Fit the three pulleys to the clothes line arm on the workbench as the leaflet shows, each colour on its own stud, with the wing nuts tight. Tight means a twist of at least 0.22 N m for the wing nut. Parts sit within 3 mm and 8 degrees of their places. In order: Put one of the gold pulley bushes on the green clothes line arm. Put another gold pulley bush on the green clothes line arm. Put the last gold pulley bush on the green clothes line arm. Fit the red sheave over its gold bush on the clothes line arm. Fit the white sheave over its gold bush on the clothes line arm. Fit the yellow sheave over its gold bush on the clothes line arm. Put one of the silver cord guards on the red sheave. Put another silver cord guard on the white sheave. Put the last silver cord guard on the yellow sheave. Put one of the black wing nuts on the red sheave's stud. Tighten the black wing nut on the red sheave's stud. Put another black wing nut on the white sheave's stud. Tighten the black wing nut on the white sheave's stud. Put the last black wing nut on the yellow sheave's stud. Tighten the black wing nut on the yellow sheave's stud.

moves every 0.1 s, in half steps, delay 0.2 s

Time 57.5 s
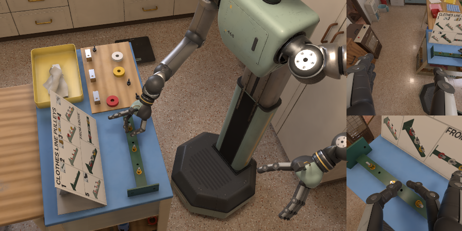C556 R478830456455576454424495565010t500485645i523601631m500513647r477603629e550792560 L591740348432568473470508595126t500576645i523426647m500426647r477426647e695665414

R468498598498530501500t500500499m500500499e514484553
R468498598500530500500t500496500m500503500e513484548
R468498598500530500500t500499500m500501500e514484543
R467498599500530500500t500496500m500504500e517484540
R467500599500530500500t500499500m500501500e518486535
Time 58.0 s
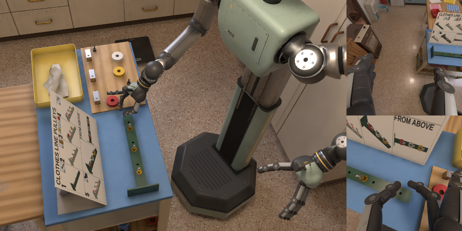C556 R470830480445576466443495582015t500483645i523601631m500515646r477603629e555788574 L591740348432568473470508595126t500576645i523426647m500426647r477426647e695665414

R469502592501530502500t500496500m500504500
R474508583501528502500t500493500m500507500
R479526560500520500500t500490500m500510500
R488546536t500488500m500512500
R494550515t500487500m500512500e501498502
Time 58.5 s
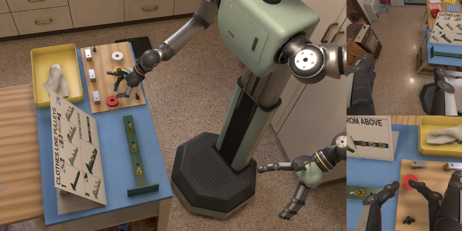C556 R462831505438576482467494594025t500478645i523601631m500521646r477603629e560785580 L591740348432568473470508595126t500576645i523426647m500426647r477426647e695665414

R498542507t500487500m500512500e496498501
R500526503t500487500m500512500
R501510502t500488500m500511500
hold
hold
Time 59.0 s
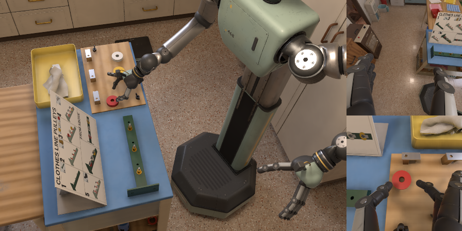C556 R461842508437576484468494595059t500461645i523601631m500538647r477603629e561785580 L591740348432568473470508595126t500576645i523426647m500426647r477426647e695665414

R492508496
R482520491
R478528489
R482534491
R489532496
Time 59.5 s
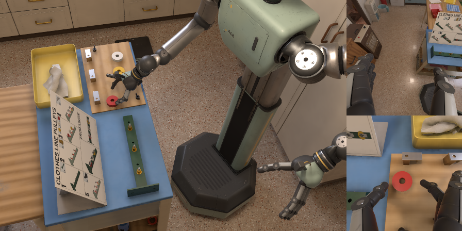C556 R458846506437576484468494595071t500455645i523601631m500543646r477603629e558786577 L591740348432568473470508595126t500576645i523426647m500426647r477426647e695665414

R497526500t500502500m500498500
R501516502t500505500m500495500
R503508503
Rt500505500m500495500
Rt500505500m500495500
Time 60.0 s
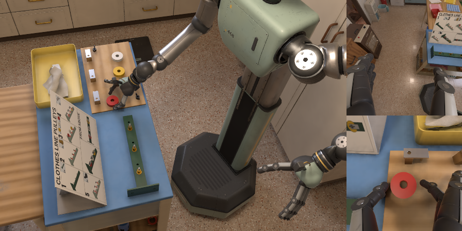C556 R457852505437576484468494595065t500458645i523601631m500540646r477603629e557788574 L591740348432568473470508595126t500576645i523426647m500426647r477426647e695665414

Rt500505500m500495500
R500498503t500500499m500495500
Rt500499500m500495500
Rt500499500m500495500
Rm500495500
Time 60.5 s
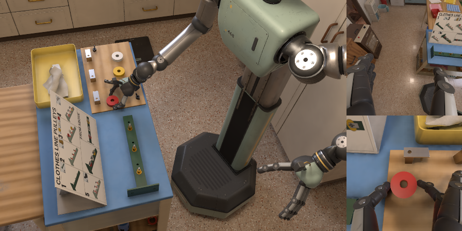C556 R457852505437576484468494595057t500460645i523601631m500534647r477603629e557788574 L591740348432568473469508595126t500576645i523426647m500426647r477426647e695665414

Rm500495500
Rt500501500m500499500
Rt500508499i500500499m500491498r500498502
Rt500514498i500497502m500482495r500495505
Rt500518497i500494505m500476492r500494505
Rt500518497i500494505r500493505
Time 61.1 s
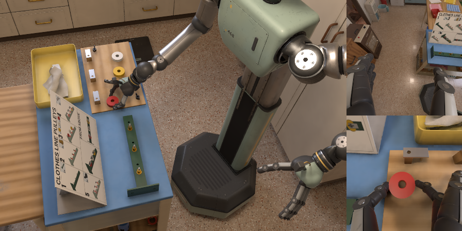C556 R457852505437576484468494595052t500460645i523599633m500529646r477601631e557788574 L591740348432568473470508595126t500576645i523426647m500426647r477426647e695665414

Rt500520497i500495503m500477493r500494505
Ri500496503r500493505
R500496503r500493504
R500482503i500495503r500493504e495496509
R501460504i500498501r500493504
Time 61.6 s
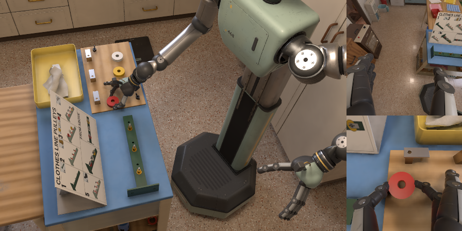C556 R457852505438576483468494595049t500461645i523591639m500527646r477591639e557788574 L591740348432568473469508595126t500576645i523426647m500426647r477426647e695665414

R503434503t500518496m500477493r500493504
R503414495i500498501r500493504
R513418469500492500500i500496502r500494503e491498505
R524436444500482500500e486502499
R531466424500474500500i500496502r500497501e484506487
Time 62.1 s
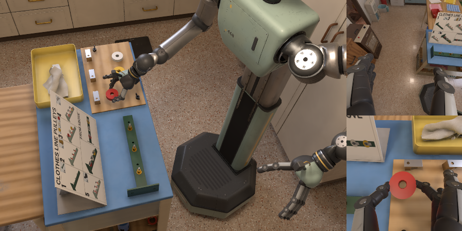C556 R458834502438576482466494594046t500464645i523586641m500527646r477581644e557786577 L591740348432568473470508595126t500576645i523426647m500426647r477426647e695665414

R535488410500470500500i500496502r500498501
R537498403500468500500
R539500405500470500500i500496502
R540500403500470500500e484512461
R540500406500468500500e483512457
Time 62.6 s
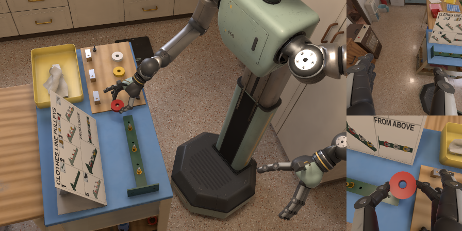C556 R467830477445576467443494582046t500464645i523581644m500527646r477578645e552789570 L591740348432568473469508595126t500576645i523426647m500426647r477426647e695665414

R539500405499468498500e487514452
R539500405499468498500
R538500407500470500500
R540500403500468500500
R537500406499468498500e487506436
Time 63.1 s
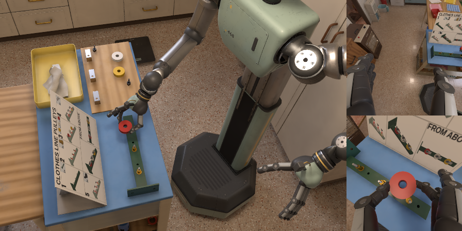C556 R478830450457576452421494562046t500464645i523579645m500527646r477578645e548792556 L591740348432568473469508595126t500576645i523426647m500426647r477426647e695665414

R537498406499468498500
R538498407499470498500
R540500406499470498500
R533506420500472500500
R527512435500478500500
